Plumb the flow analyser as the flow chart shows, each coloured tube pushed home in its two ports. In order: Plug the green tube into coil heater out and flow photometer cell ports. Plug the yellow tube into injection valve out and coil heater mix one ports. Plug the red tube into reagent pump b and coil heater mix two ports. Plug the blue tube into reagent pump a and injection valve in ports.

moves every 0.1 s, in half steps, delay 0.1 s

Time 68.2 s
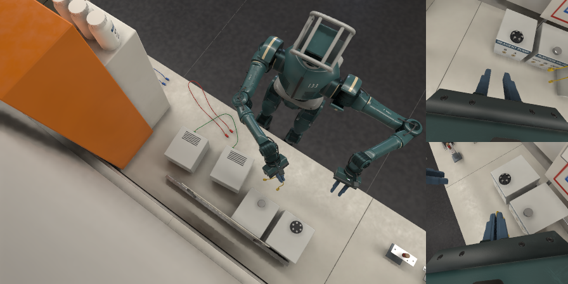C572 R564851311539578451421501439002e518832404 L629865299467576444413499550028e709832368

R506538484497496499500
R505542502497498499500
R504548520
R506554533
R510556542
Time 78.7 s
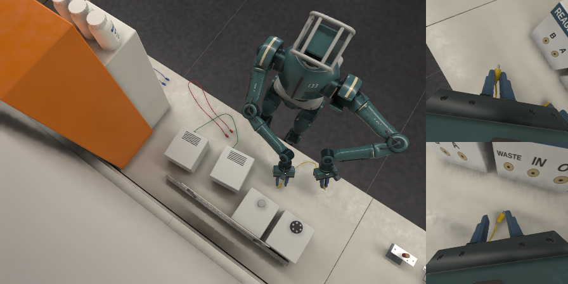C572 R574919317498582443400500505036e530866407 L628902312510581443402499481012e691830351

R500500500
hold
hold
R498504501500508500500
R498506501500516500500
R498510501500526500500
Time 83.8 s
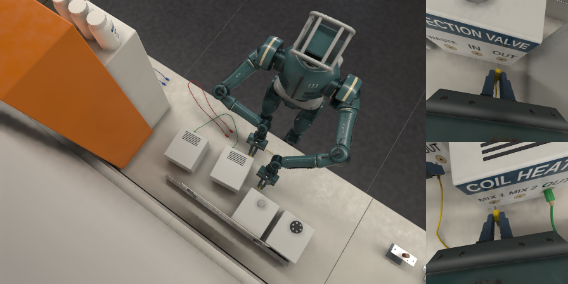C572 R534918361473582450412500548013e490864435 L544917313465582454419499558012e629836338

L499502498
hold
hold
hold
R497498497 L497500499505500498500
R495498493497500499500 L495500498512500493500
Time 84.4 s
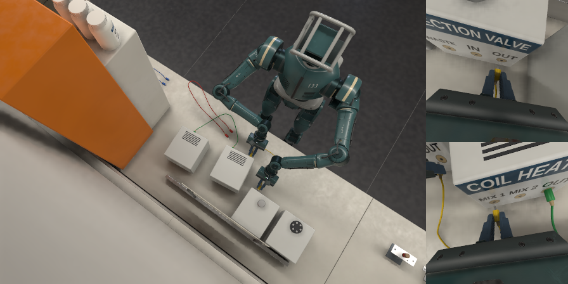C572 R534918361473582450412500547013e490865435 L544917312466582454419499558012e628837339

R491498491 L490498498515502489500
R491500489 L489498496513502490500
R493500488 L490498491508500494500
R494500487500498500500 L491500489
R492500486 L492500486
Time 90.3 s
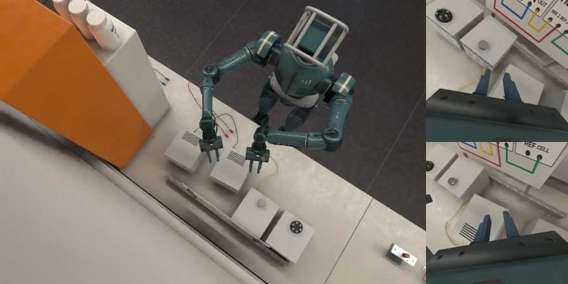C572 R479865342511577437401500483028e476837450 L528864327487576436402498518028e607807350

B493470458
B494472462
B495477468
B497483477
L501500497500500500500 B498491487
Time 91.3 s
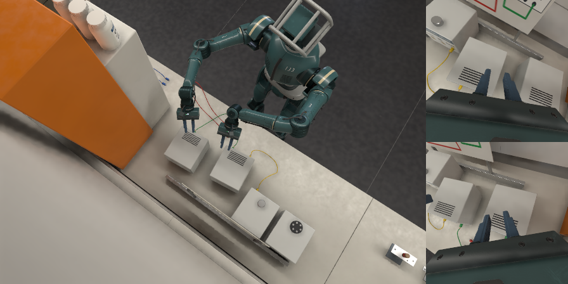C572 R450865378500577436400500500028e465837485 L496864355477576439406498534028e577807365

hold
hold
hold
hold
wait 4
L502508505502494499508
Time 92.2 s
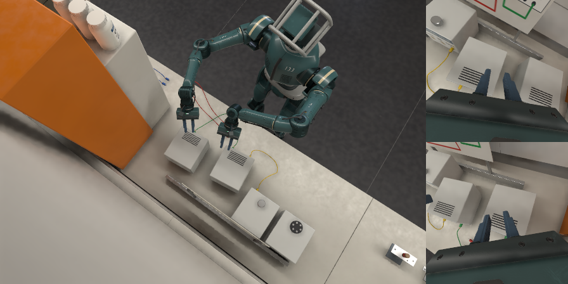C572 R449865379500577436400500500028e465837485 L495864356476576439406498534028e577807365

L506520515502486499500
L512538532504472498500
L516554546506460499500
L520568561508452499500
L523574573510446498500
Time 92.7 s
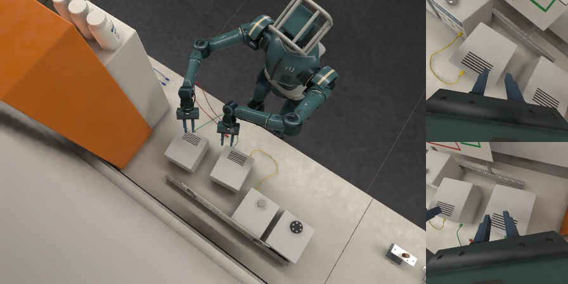C572 R449865379500577436400500500028e465837485 L498873364492578439401498510036e570810368

L519576581511444500500
L510576587510444502500
L504576592510444502500
L500574594510446502500
L498570590509450505500
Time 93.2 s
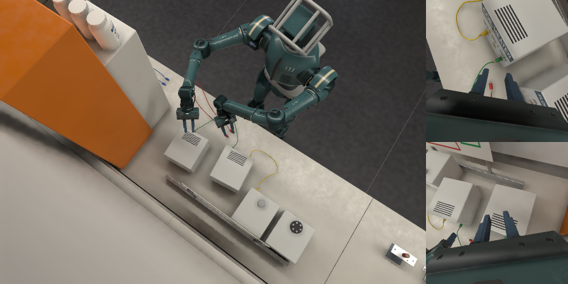C572 R449865379500577436400500500028e465837485 L501894387521584450409499459036e555825379

L500568579507456506500
L505566555504466505500
L509564531503476503500
L513558510503486501500
L514546496
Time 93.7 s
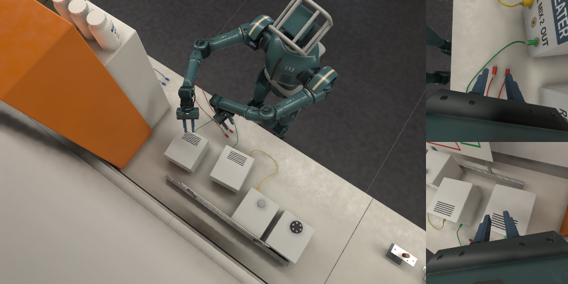C572 R449865379500577436400500500028e465837485 L502912402533587463427499431036e548840390

L510532489
L507518490
L503508497
hold
hold
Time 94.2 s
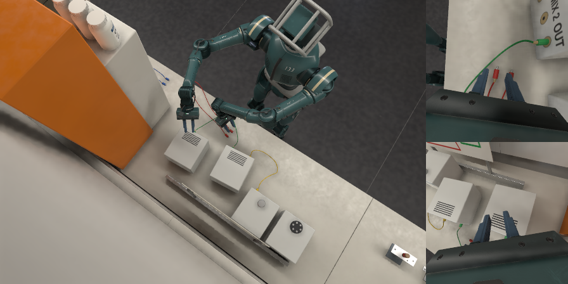C572 R449865379500577436400500500028e465837485 L504918401533587464428499431036e549844389

L500500500
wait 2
L502512499
L504524498
L502532499
L499534498
L500528500501502502500
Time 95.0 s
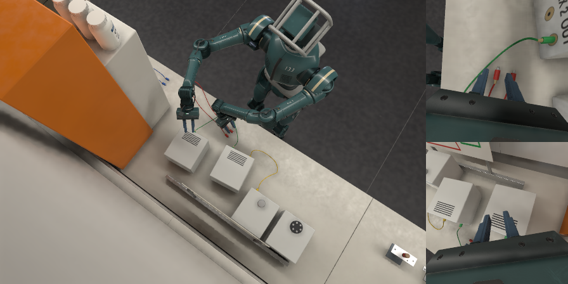C572 R449865379500577436400500500028e465837485 L505923400533587464428499431036e549846390

L499516498
L501508497500500500500
hold
hold
hold
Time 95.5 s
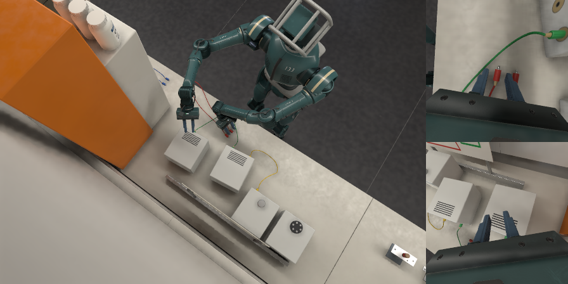C572 R449865379500577436400500500028e465837485 L505927400533587464428499431036e549849390

R500500500500500500508 L500498500500500500464
hold
L500500500
hold
hold
hold
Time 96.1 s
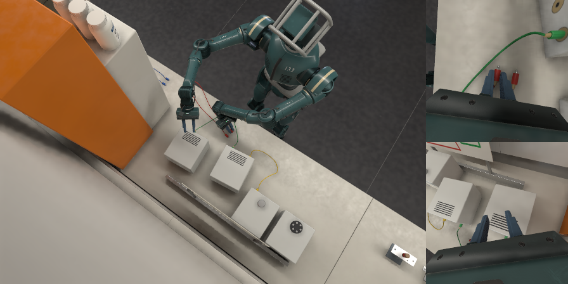C572 R449865379500577436400500500036e465837485 L505927400533587464428499431013e549849390

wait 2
L500496500
L500488500
R505504502500498500500 L499474503
R515512504500494500500 L496458506
R530528509502486499500 L497444503500502500500
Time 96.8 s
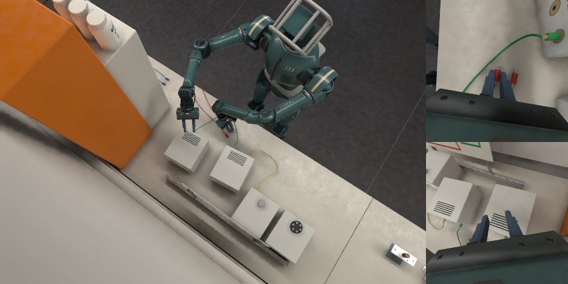C572 R450865379501577436400500499036e465837485 L505924400533587464427499431013e549847390

R548546514503478501500 L504438498500506500500
R564560520504472500500 L521442482500514500500
R574566524504466500500 L540456462500522500500
R580570528504462500500 L562470442499528498500
R580576532504462500500 L579480426499534498500
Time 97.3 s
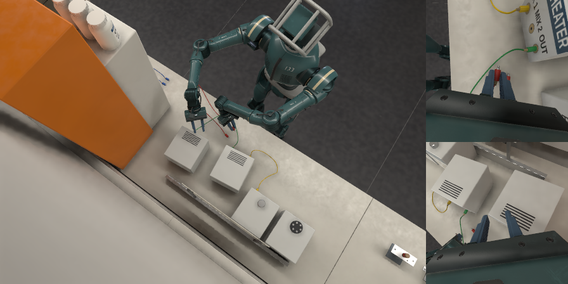C572 R463878384514578440402500478036e464844490 L509909397528587460421498439013e554837381

R576578534504462500500 L587484420499538498500e584454417
R575580537504462500500 L590484421499540498500
R572578538503462503500 L586484427499536498500
R566576536503464503500 L576486434502532499500
R558572527503470501500 L560488447502526499500
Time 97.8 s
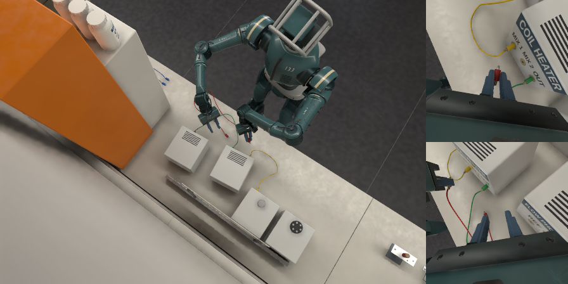C572 R484899393532581451416500445036e465855495 L531904377513587452405498470013e577826359

R549566511503480501500 L539492465499518498500
R539556498502488499500 L521496482497510499500
R527548488
R517536484500498500500
R511524486
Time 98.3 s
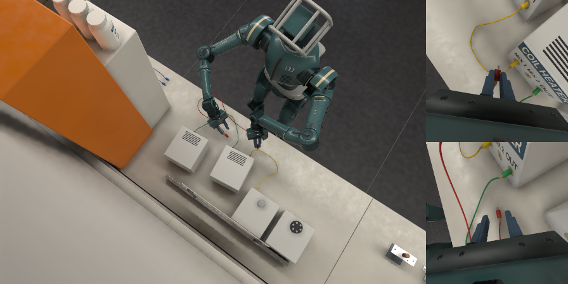C572 R496915395540582459427501432036e469863492 L541903369506587451401498484013e591822353

R506514493
hold
hold
hold
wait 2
R501512497
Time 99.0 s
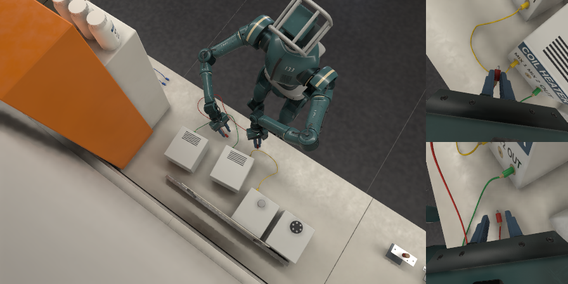C572 R497919394540582459427501431036e470864490 L541903369506587451401498484013e591823353

R501524497
R502534499
R502536499
R500528500
R500518500
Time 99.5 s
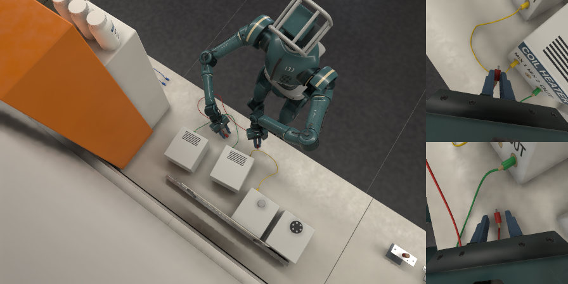C572 R498926393540582459427501431036e472867489 L541903369506587451401498484013e591823353

hold
R500502500
hold
hold
R500500500501500502464
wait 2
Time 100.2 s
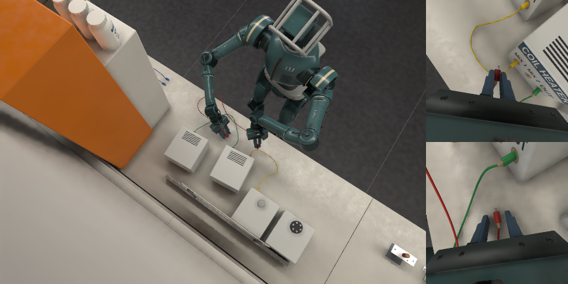C572 R498928393539582459427500431031e472868489 L541903369506587451401498484013e591823353

hold
hold
hold
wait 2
R500496500 L504500494500502500500
R500490500 L512498484500504500500
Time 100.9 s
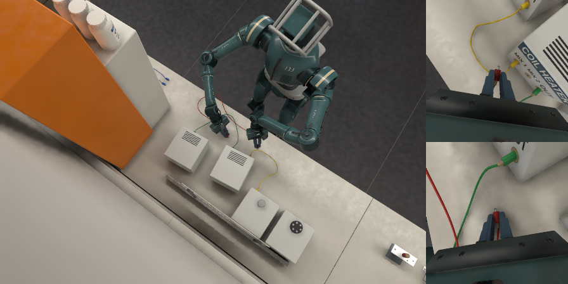C572 R498928393539582459427500431013e472868489 L541903369506587451401498484013e591823353

R498476501 L525498467500508500500
R496460506 L536498449500512500500e565486484
R494448507500502500500 L547496429500516500500e590486482
R495442504499508498500 L557494416500520500500e619504482
R504444494499520498500 L565494410500522500500e636520490
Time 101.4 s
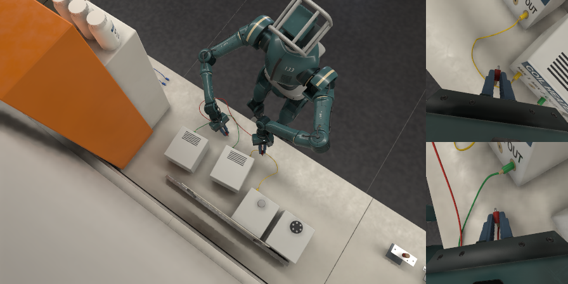C572 R497920394539582459427500432013e470864491 L549902358502587450400498493013e605821350

R518458481500532500500 L569496408500524500500e641530503
R532472464500542500500 L568494406500524500500e636530516
R545484449500552500500 L571494408500522500500
R548488446500558500500 L572494407500522500500
R550488450500560500500 L572494405498524501500
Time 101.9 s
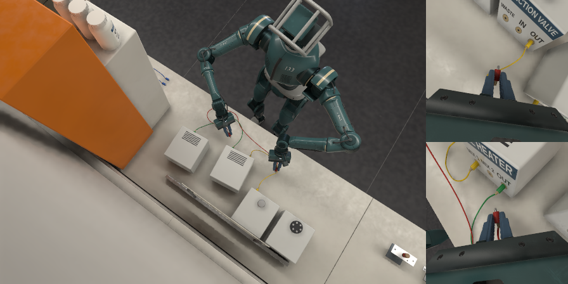C572 R503910387524582448409500459013e469860487 L567901333491587452401498514013e641827352

R548490459500562500500 L571496403497524499500
R547492468500562500500 L570496406499524498500
R549494476500560500500 L570494410500524500500
R548494481500558500500 L570490412500524500500
R541500484498554501500 L570488412499524498500
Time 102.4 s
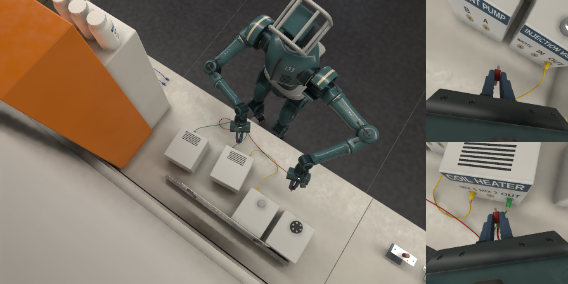C572 R517907377493582444401500513013e479865470 L587899307481587455407498536013e662833363

R530508484498544501500 L569490415499526498500
R516520482500530500500 L563496420498524501500
R503534477500516500500 L557508427498520501500
R493540475500508500500 L542518438497516499500
R489536476 L522524451499510498500
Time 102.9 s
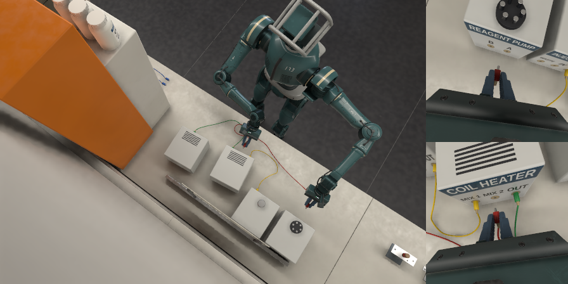C572 R524911372473582449411500547013e492869459 L605898285471587460416497555013e665834365

R491530480e507500495 L507526466499506498500
R494520487e499492494 L497522484
R495510493e497492497 L498514495
L499506498
hold
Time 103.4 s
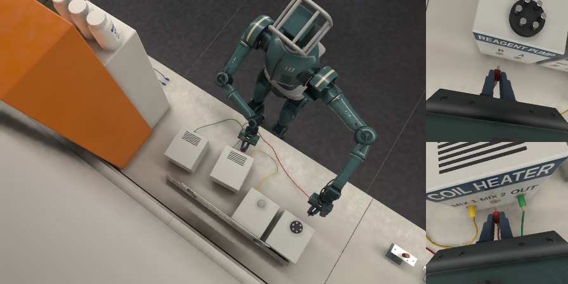C572 R522918367472582450412500548013e494869457 L608904277470587461419499559013e659834361

hold
hold
hold
L497506499
L494514496
L490524493
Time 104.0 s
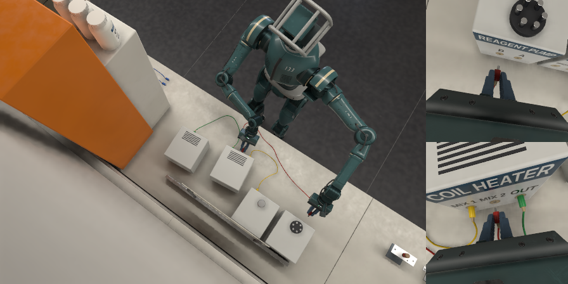C572 R522918367473582450412500548013e494869457 L608905277470587461419499559013e659834360

L488532488
L487536486
L489534485
L489530485e469504485
L492526486e470502487
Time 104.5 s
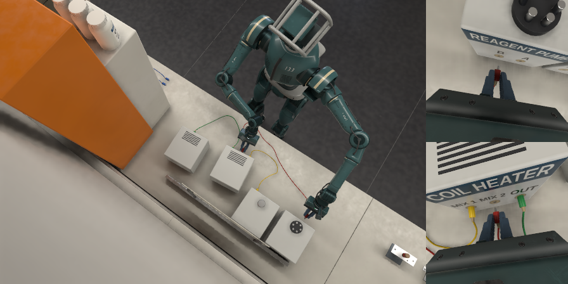C572 R522918367472582450412500548013e494869457 L605913274470587461419498559013e652835356

L494518492
L498512496
L499504498
hold
hold
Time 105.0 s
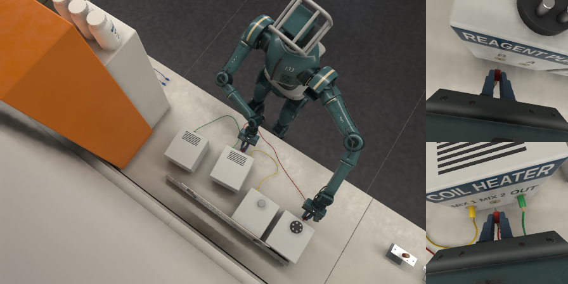C572 R522918367473582450412500548013e494869457 L603917272470587461419499559013e647836354

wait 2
R498500496499500498500 L498500496
R495500493 L494500492499500503500
R491502491 L493500488
R493500488 L493500488
R493500488 L493500488
